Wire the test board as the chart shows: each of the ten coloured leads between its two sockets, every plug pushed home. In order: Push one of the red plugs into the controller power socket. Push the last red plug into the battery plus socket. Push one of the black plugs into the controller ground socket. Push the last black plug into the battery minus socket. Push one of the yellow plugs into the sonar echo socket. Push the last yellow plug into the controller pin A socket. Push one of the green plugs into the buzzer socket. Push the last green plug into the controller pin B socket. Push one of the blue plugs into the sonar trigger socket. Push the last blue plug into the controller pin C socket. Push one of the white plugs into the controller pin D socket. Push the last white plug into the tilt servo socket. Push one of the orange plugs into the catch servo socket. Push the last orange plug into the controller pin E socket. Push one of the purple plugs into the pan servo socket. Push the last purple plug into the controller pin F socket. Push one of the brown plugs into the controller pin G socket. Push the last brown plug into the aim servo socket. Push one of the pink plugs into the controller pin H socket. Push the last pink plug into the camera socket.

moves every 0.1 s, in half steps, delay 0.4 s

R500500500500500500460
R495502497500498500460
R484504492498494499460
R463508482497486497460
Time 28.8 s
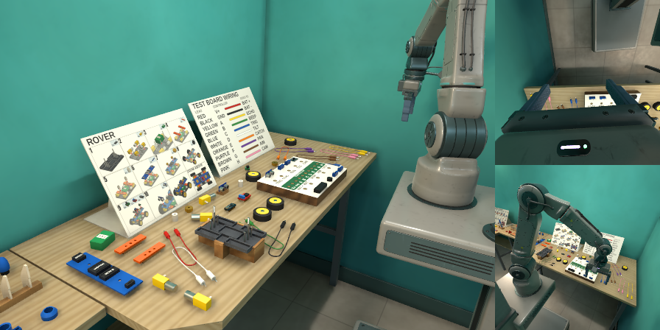C523 R642588577500600501451501413110e631482504

R443514473495478495464
R421520461496470493500
R409524453496466491500
R401524451499462489500
R399526451499462489500
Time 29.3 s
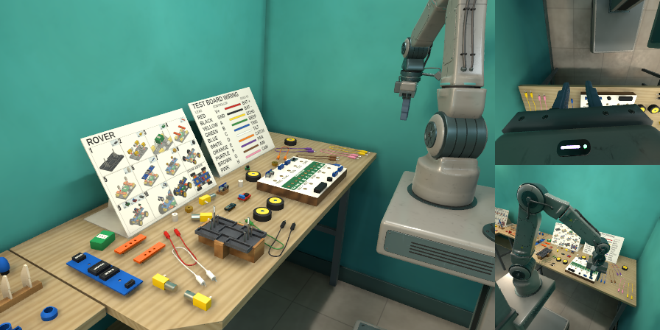C523 R637590575501600500457500410022e630482503

R397526450499460489500
R399526451499460489500
R399526451499462489500
R399526451499462489500
R399526451501462490500
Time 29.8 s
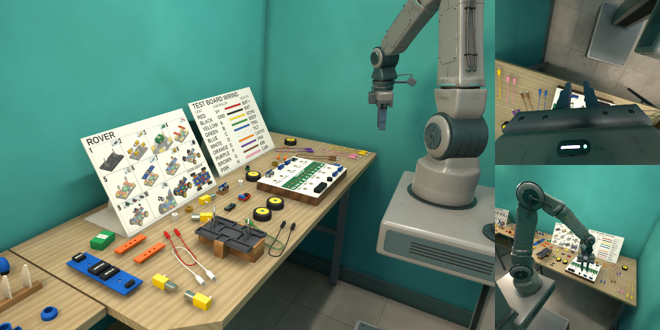C523 R613596563510599499487500401023e624481499

R397526450503460490500
R397526450503460490500
R399526453503462490500
R399526453504462491500
R399526453504462491500
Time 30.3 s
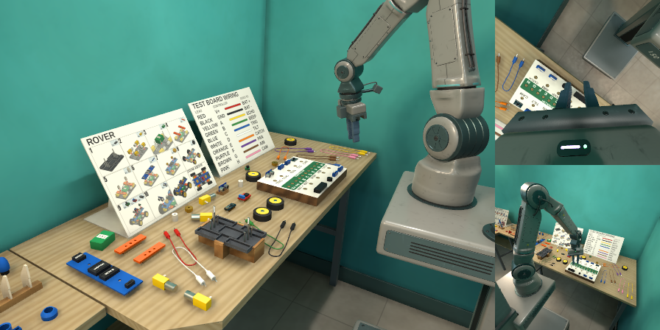C523 R585603549521598505525500403023e612482500

R397526450506462491500
R397526452506460491500
R397526452506460491500e428534506
R399526453508462492500e427538503
R399528453508462494500
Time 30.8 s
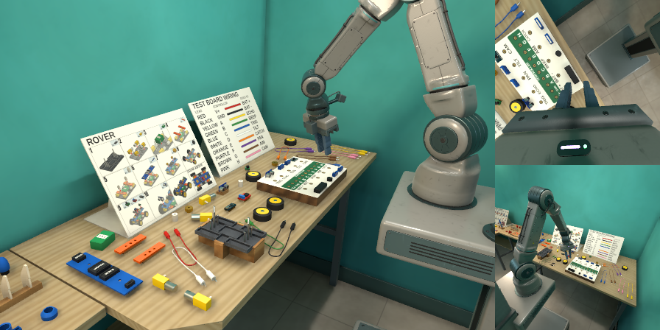C523 R561609538525595516553500415023e600486503

R397528450508460494500
R397526450510460494500
R397526452509462496500
R397526452509462496500
R397526452509460496500
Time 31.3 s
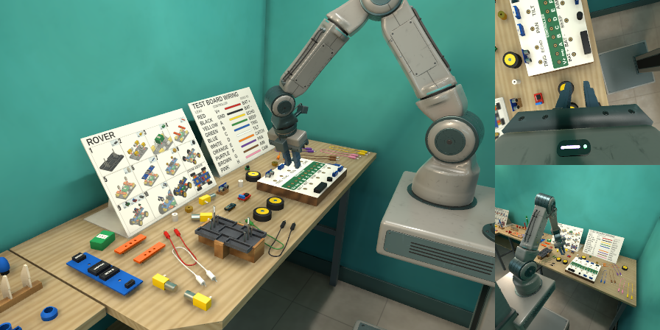C523 R535616525525592530578500438023e581495504

R397526450511460497500
R397526450511460499500
R397528452511460499500
R397528452510460501500
R397526452512462501500
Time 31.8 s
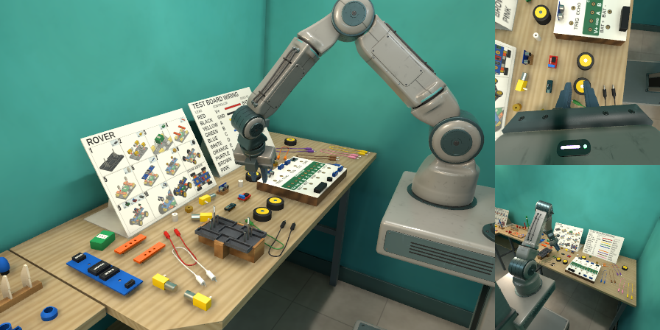C523 R509623513516588545595499468023e562508497

R397526452512462501500
R395526452512460501500
R395526452512460503500
R397526452509460504500e466566464
R399528453509460504500e469568467
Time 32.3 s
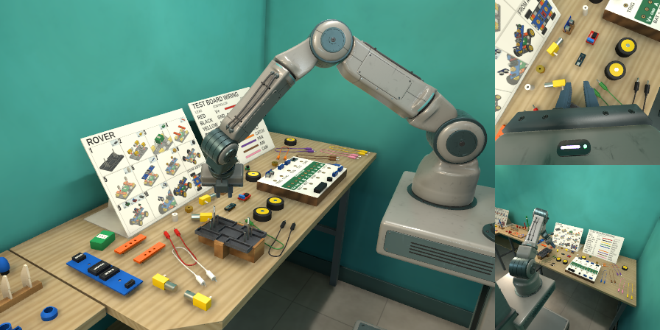C523 R480630498498582557600499505023e546525484

R407532459509464504500
R421538469507470504500
R445542481505480503500
R466542495503488503500
R483534502
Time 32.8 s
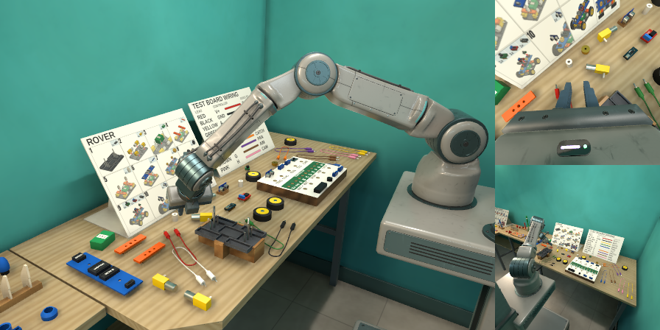C523 R457636487478577560594499535023e538539476

R495522505499498502500
R499510504
hold
hold
hold
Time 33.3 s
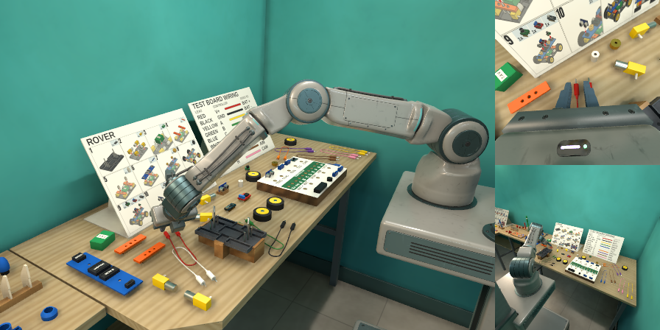C523 R446646484469574559589499546023e534554471

hold
R500500500
R499504498
R497508497
R497510495
R499510498
R499512498
R500512500
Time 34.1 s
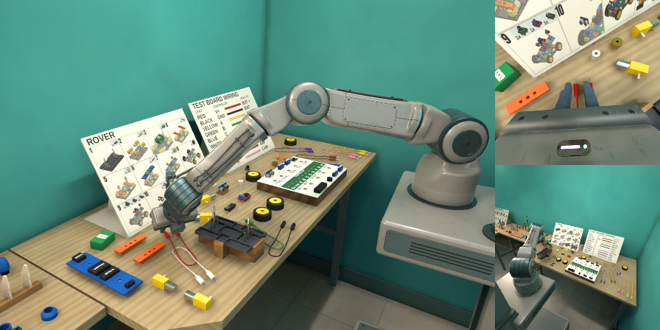C523 R446647484469574559588500547023e534555471

R500512500
R500510500
R500510500
R500510500
R500500500
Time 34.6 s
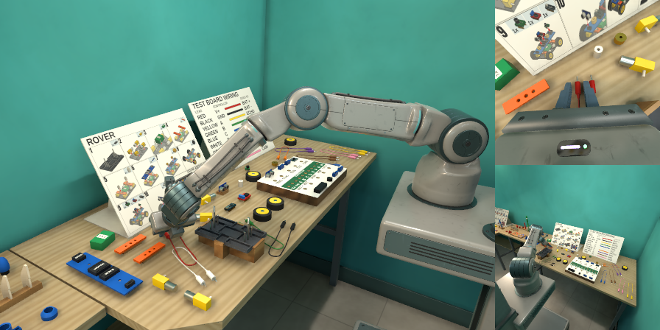C523 R445650483469574559589500547023e533558470

hold
hold
hold
hold
hold
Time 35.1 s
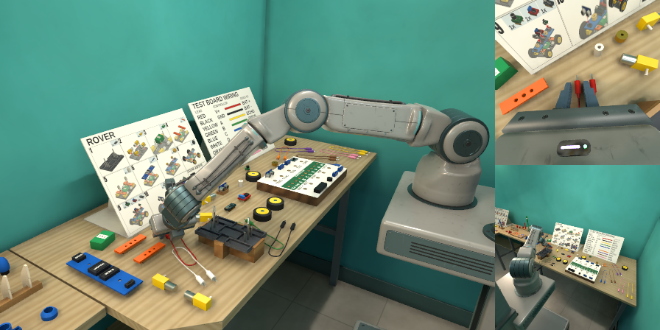C523 R445651483469574559588500547023e533559470

R502500501500500500477
hold
hold
R499498502
hold
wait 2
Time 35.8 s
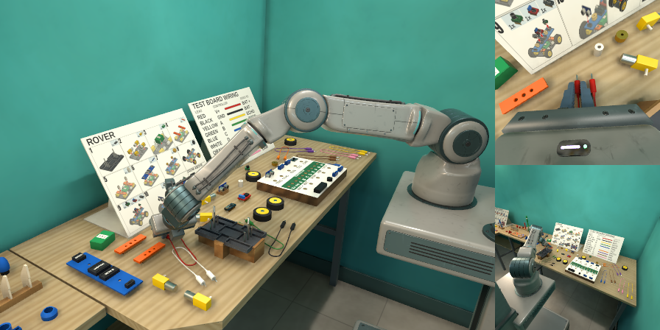C523 R446651483469574559588500547010e533558470

R500496500
R500488500
R503474497
R504458493498500499500
R507438489495500497500
R510424486493502496500
R511410480489502495500
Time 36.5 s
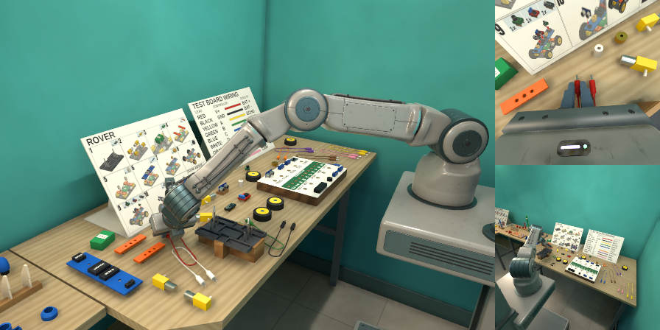C523 R445650483469574559588500547010e533558470

R515402473487500493500
R517396474487500493500
R517398474487500493500
R516398477487502493500e525446521
R513396483487500493500
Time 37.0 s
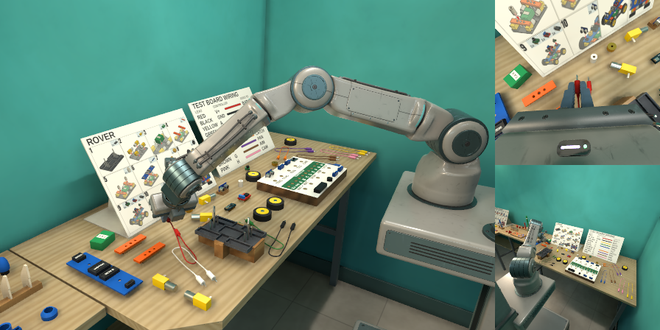C523 R447634480471578556589500546010e536544472

R511394489486500492500
R511394490486500492500
R510396492487502493500
R511398497487502493500
R511398499487500493500
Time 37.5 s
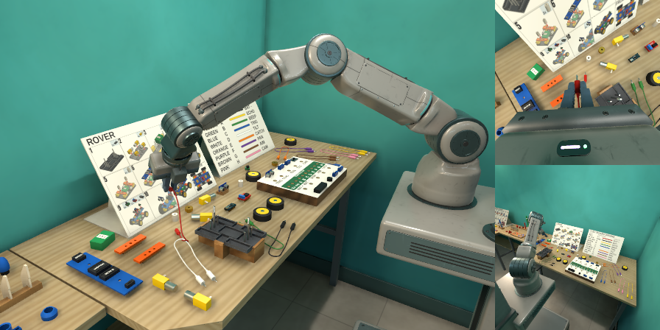C523 R451608474475585547589500547010e543528476

R512400501487500493500
R514404504489500495500
R514412504489500495500
R513424506491500496500
R511440505493500496500
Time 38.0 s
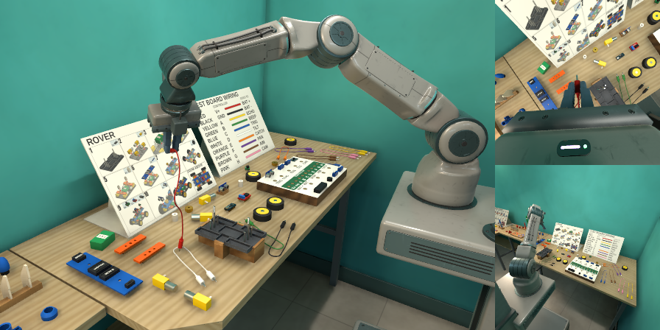C523 R454582472481591536589500546010e548520479

R507458504495500497500
R506472502497500497500
R504486501
hold
hold
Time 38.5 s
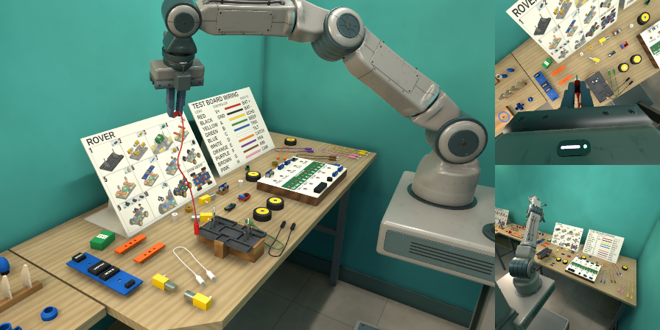C523 R458561473485595528588500547010e551516479

hold
hold
hold
hold
hold
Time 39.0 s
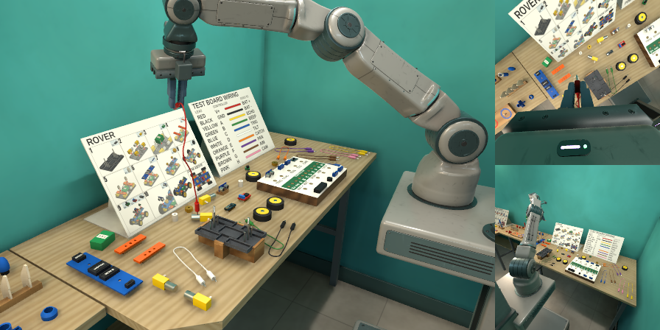C523 R459557473486596526588500547010e551516478

hold
R500500500
hold
hold
hold
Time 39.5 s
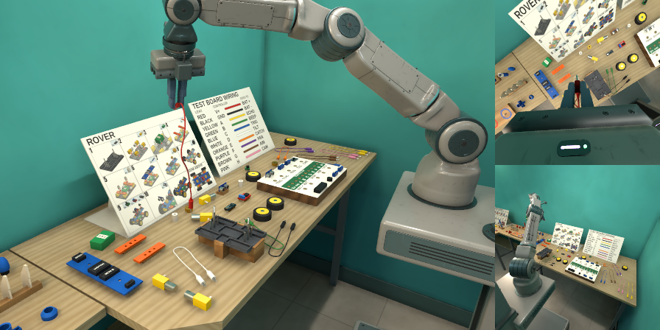C523 R459557473486596526588500547010e551516478

hold
hold
hold
hold
hold
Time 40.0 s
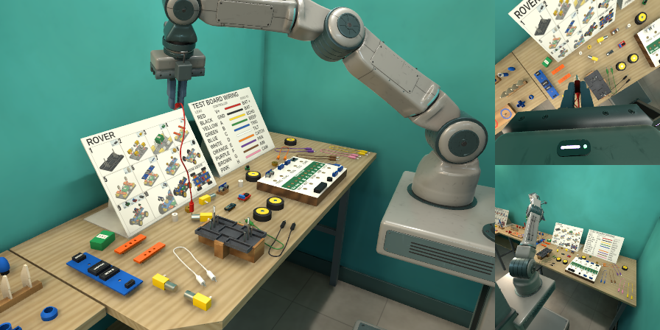C523 R458557473486596526588500547010e551516478

hold
hold
hold
hold
hold
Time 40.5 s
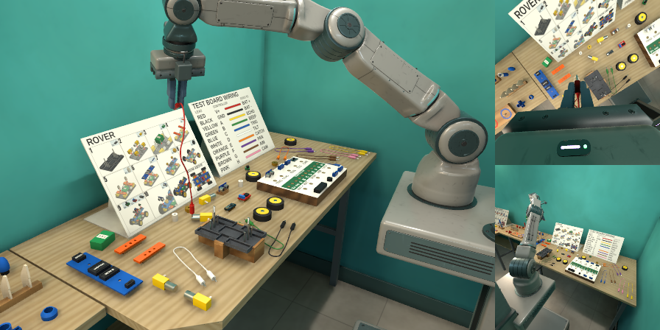C523 R458557473486596526588500547010e551516478

hold
hold
hold
hold
hold
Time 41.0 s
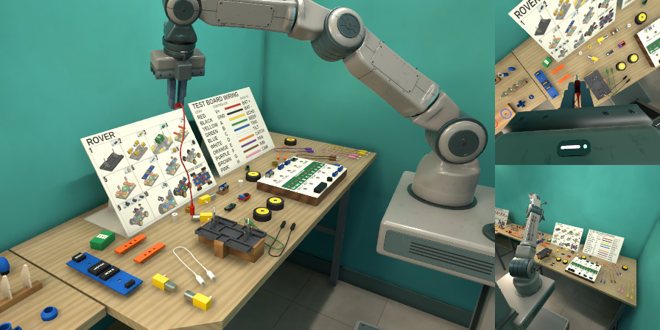C523 R458557473486596526588500547010e551516478

hold
hold
hold
hold
hold
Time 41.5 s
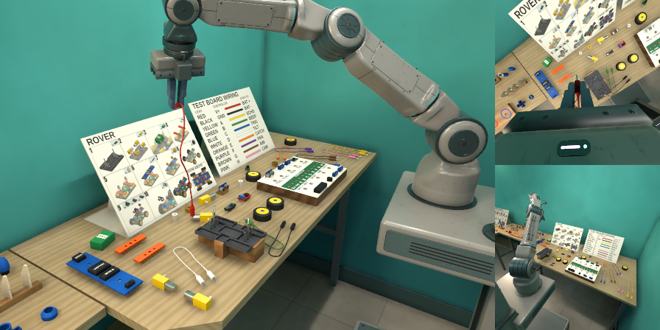C523 R458557473486596526588500547010e551516478

hold
hold
hold
hold
hold
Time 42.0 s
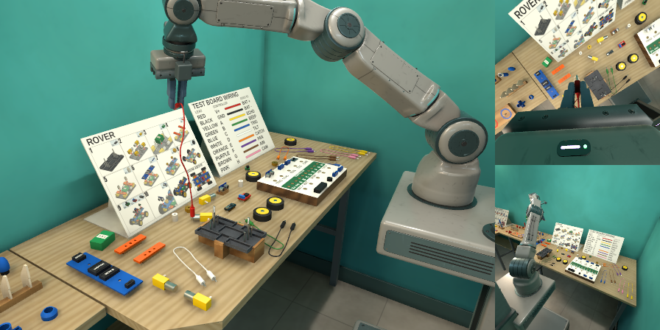C523 R458557473486596526588500547010e551516478

hold
hold
hold
hold
hold
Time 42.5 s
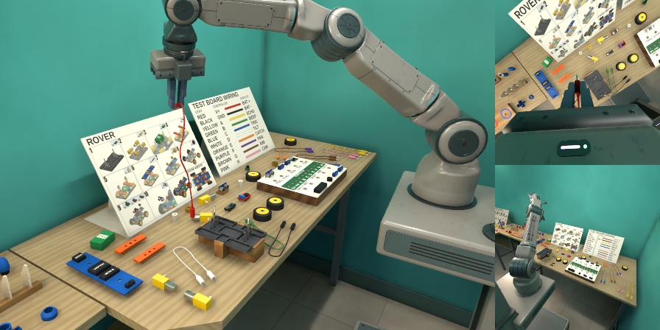C523 R458557473486596526588500547010e551516478

R501502502
R505506503
R511510507498500499500
R518514511496500499500
R528516518495500497500
R539518525493500496500e531470546
R548518529493500496500e540464552
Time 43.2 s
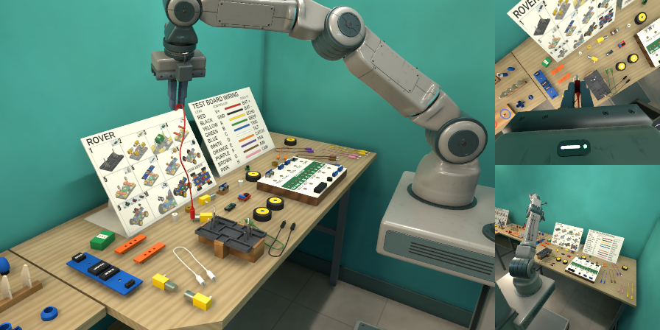C523 R459558474486596526588500547010e551516479

R557518534491500496500e549460550
R568518541491500496500e558456548
R577516547489500495500
R585514554487500493500
R592512558486500492500
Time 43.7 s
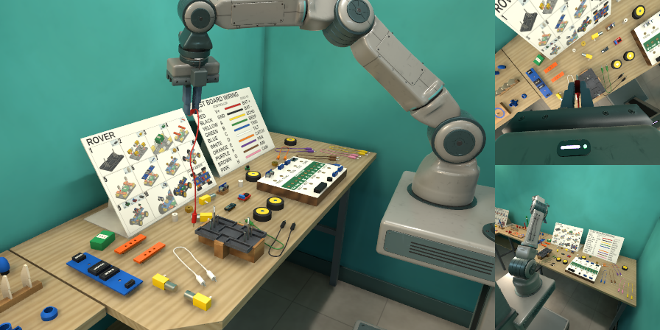C523 R468562479489597522588500547010e558509488

R598510559486500492500
R600508560487502493500
R594510558487500493500
R589518555486500492500
R582528551486500492500
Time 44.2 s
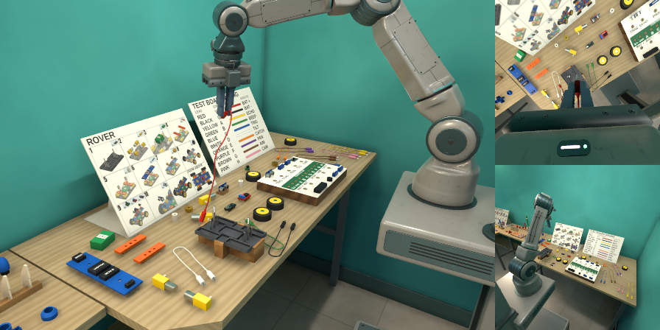C523 R491567494494599510588501547010e580495502

R577536547487500493500
R569544545486500490500
R563550544484500490500
R554558545482500489500
R548564544482500491500
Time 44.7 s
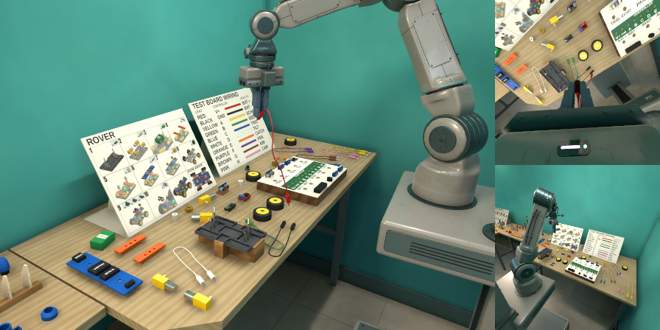C523 R513572507500600499588501547010e597488506

R540570544480500491500
R533574546476500488500
R528574549473500485500
R525570554471500484500
R523562560469500484500
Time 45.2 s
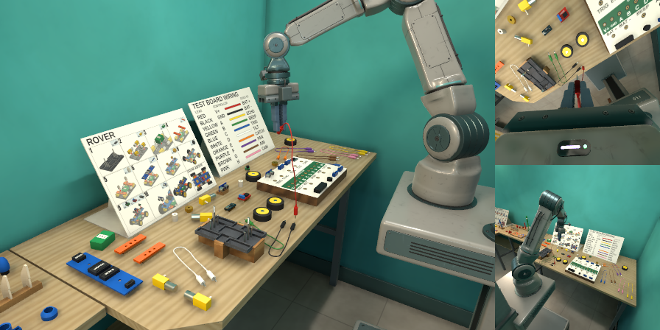C523 R526586517507599486588500547010e601491514

R524556566467500483500
R523554568466500481500
R523552568466500481500
R521552563469500484500
R518556557473500487500
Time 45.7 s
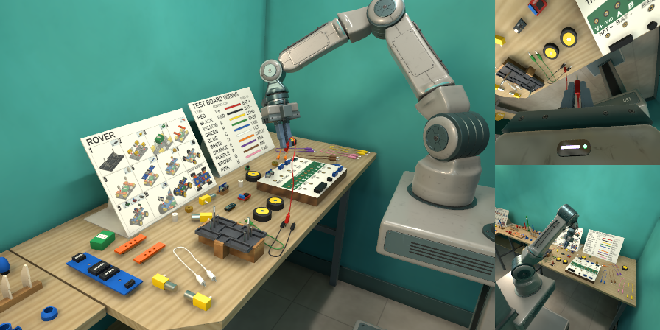C523 R533603531520590462588500547010e597507534

R515560543478500488500
R512566534484500490500
R505566520491500494500
R504564509494500498500
R501552502
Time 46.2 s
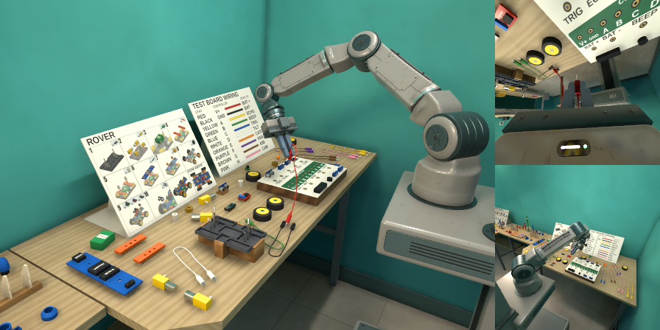C523 R538617548532572439588500547010e591532551

R500540500500500500500
R500524500
R500512500
hold
hold
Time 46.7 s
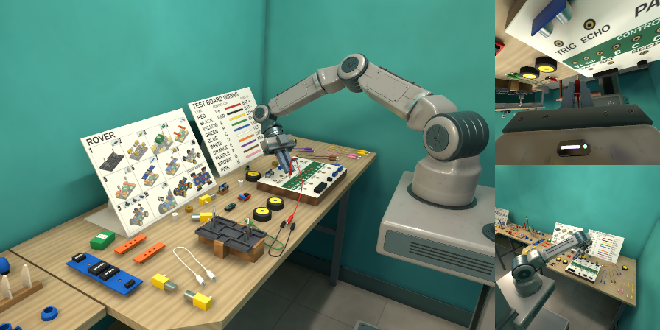C523 R539632552534567434589500546010e587549555

hold
hold
hold
hold
hold
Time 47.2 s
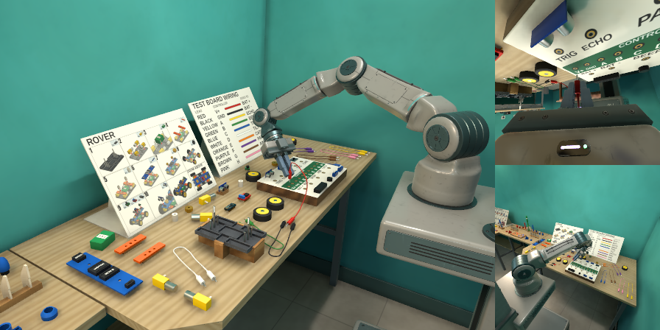C523 R539635551535567434589500547010e586551556

hold
hold
hold
hold
hold
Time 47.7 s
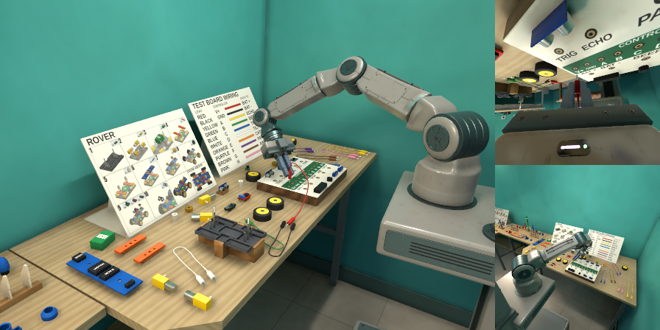C523 R539635551535567434589500547010e586551556

hold
hold
hold
R501502498
R499504496
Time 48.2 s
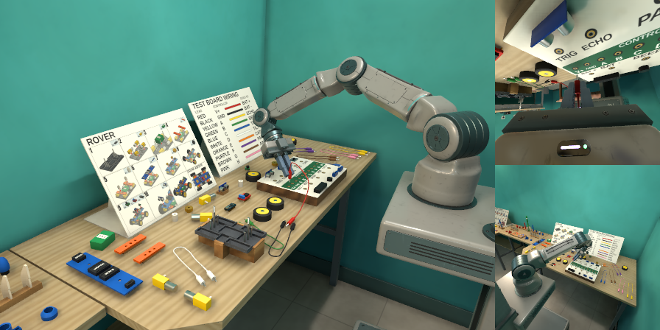C523 R539635551535567434589500547010e586551556

R497508495
R499510498
R500512500
R500512500
R500512500
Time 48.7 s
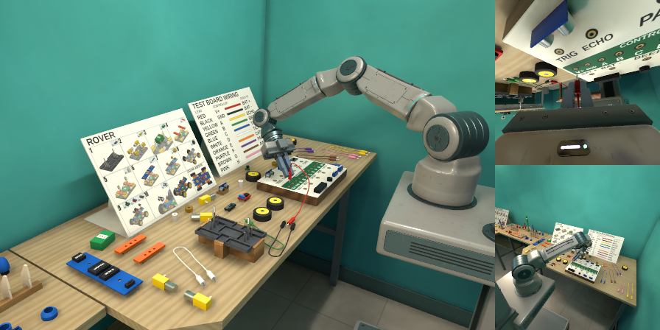C523 R539635551535567434589500547010e586551556

R500512500
R500510500
R500510500
R500512500
hold
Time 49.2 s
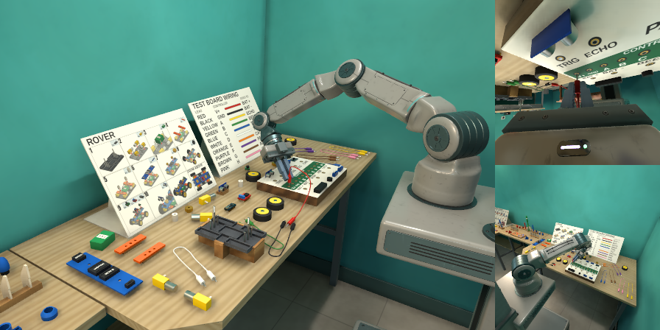C523 R539638551535567434589500547010e585553556

hold
hold
hold
R502504501
R502508499
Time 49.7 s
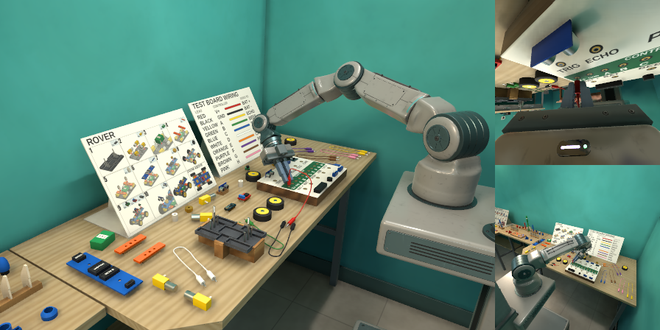C523 R539640551535567434589500547010e585555556

R502512499
R502514499
R501516498
R501518498
R502518499
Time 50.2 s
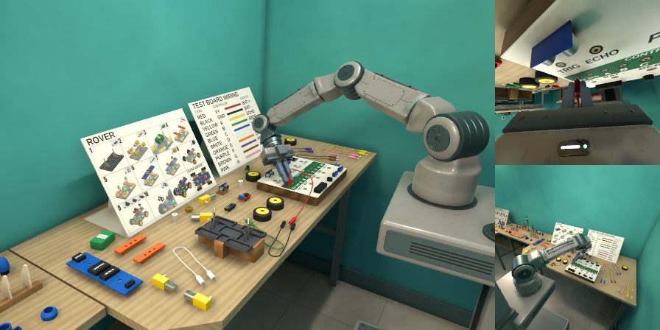C523 R539640551534567434589500546010e585555556

hold
R500508500
R500506500
hold
hold
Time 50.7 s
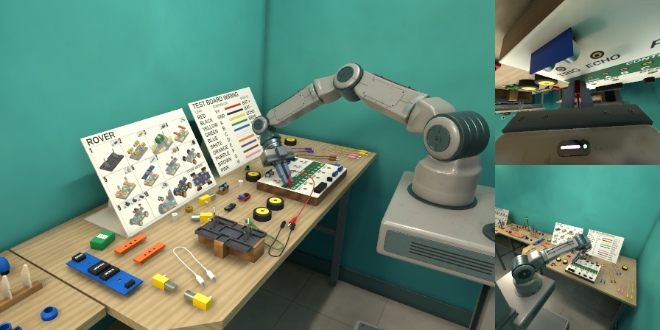C523 R539642551535566434588500547010e584556556

hold
hold
hold
hold
hold
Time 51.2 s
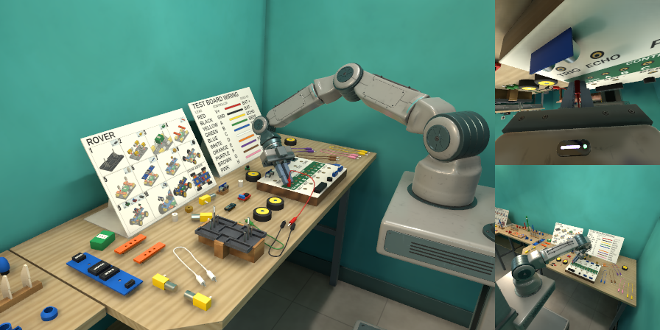C523 R539642551535566434588500547010e584556556

hold
hold
hold
hold
hold
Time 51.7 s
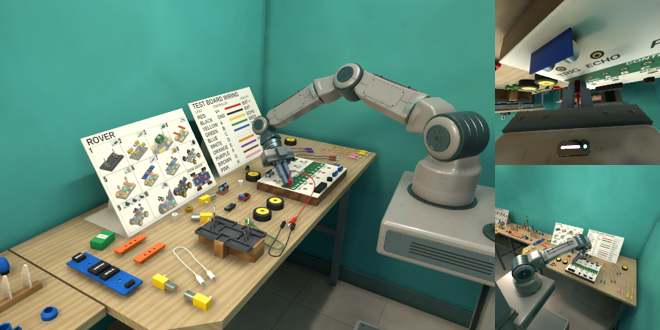C523 R539642551535566434588500547010e584556556

R500504500502500501510
R500502500502500501508
R498496506
R494484513
R488472524
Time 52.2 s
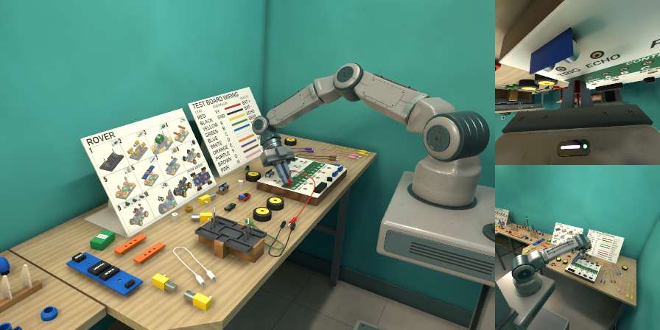C523 R539642551535566434588500547010e584556556

R481462532
R481456532502506501500
R482458528504512501504
R489468518505520503500
R492478506507528504500
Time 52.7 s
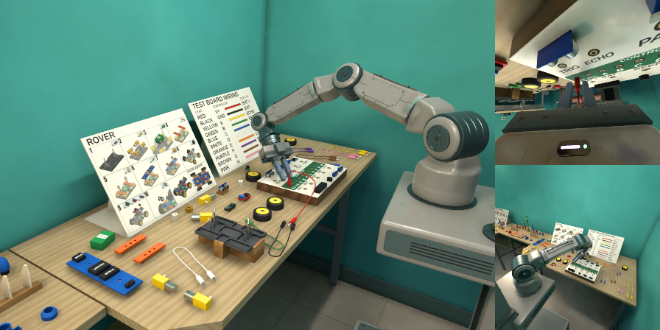C523 R537638554535567434589500547018e584556556

R499484498512534503500
R499484496514538504500
R498486493514540504500
R498486493514540502500
R498486493512540501500
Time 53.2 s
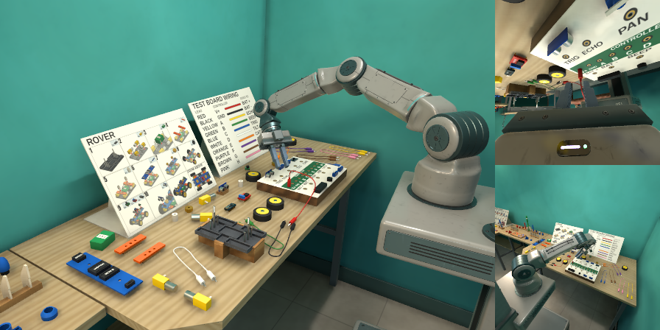C523 R534630559522571433595500532022e586551556

R498486493513540499500
R499486496513538499500
R499486496515538498500
R499486496513538497500
R498486493513540497500
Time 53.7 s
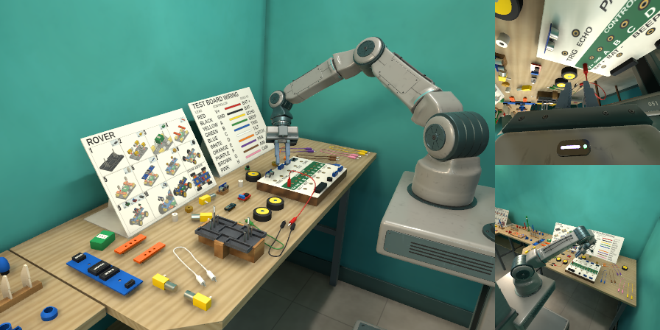C523 R533626557498579438600500497022e598536556

R498486493514540495500
R498486493512538495500
R499486496512538493500
R499488496512538493500
R500486494510538492500
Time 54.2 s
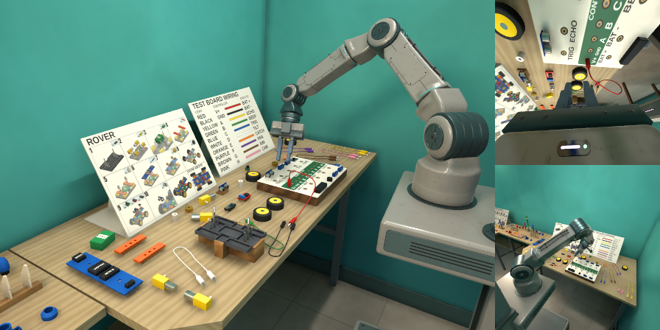C523 R533622556480586453592500460022e606520549

R500486494510538492500
R499486496511540490500
R499486496509540488500
R500486494509538488500
R500486494507538489500
